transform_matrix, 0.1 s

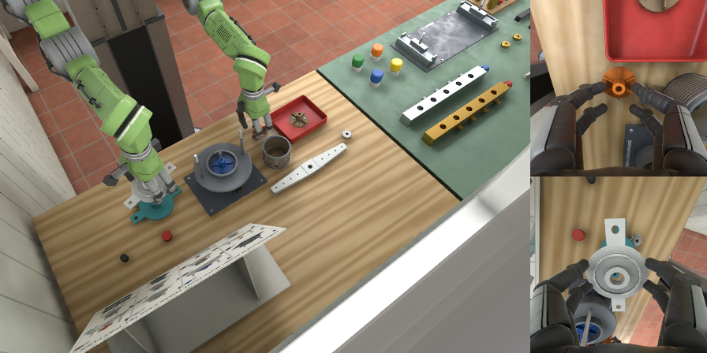R 484 -189 125, -10 -6 -99, -95 -28 12, 77, tips 19 -49 147, 18 45 147, -18 45 147, -18 -49 146. L 423 162 25, 0 0 -100, 100 0 0, 34, tips 18 25 147, 18 -25 147, -18 -25 146, -18 25 146. Base. Camera 1019 -218 901, -43 30 -85, 58 82 0
right matrix: 0.283 -0.953 -0.105 0.484 -0.958 -0.278 -0.065 -0.189 0.033 0.119 -0.992 0.125; gripper: 0.077; thumb: 0.019 -0.049 0.147; index: 0.018 0.045 0.147; middle: -0.018 0.045 0.147; ring: -0.018 -0.049 0.146
left matrix: -0.001 1.000 0.003 0.423 1.000 0.001 0.002 0.162 0.002 0.003 -1.000 0.025; gripper: 0.034; thumb: 0.018 0.025 0.147; index: 0.018 -0.025 0.147; middle: -0.018 -0.025 0.146; ring: -0.018 0.025 0.146
base: 0.000 0.000 0.000

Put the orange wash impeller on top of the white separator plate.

right matrix: 0.267 -0.958 -0.107 0.487 -0.963 -0.261 -0.063 -0.173 0.032 0.119 -0.992 0.177; gripper: 0.063; thumb: 0.019 -0.040 0.147; index: 0.018 0.028 0.146; middle: -0.018 0.028 0.146; ring: -0.018 -0.028 0.145
left index: 0.018 -0.026 0.147; ring: -0.018 0.024 0.147
